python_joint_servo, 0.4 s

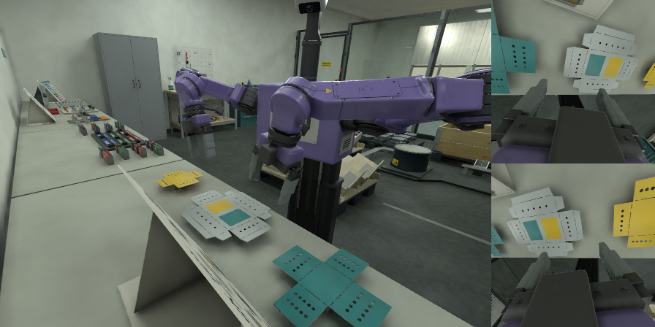R joints 127 63 63 127 -42 -85 91, 409 -164 171, 3 26 -97, -13 -96 -26, 94. L joints 117 52 70 113 -38 -89 74, 452 139 171, -4 -26 -96, -13 -96 26, 94. Torso joints 743. Base. Camera 883 448 426, -70 -62 -35, -67 74 2
right.servo_j([2.212, 1.098, 1.099, 2.211, -0.739, -1.491, 1.583])
right.gripper.move(0.094)
left.servo_j([2.045, 0.916, 1.230, 1.980, -0.665, -1.548, 1.294])
left.gripper.move(0.094)
torso.move(0.743)
base.move(0.000, 0.000, 0.000)

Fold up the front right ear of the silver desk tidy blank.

right.servo_j([2.215, 1.105, 1.098, 2.218, -0.743, -1.491, 1.584])
left.servo_j([2.045, 0.915, 1.230, 1.982, -0.667, -1.545, 1.296])
base.move(-0.001, 0.000, -0.002)
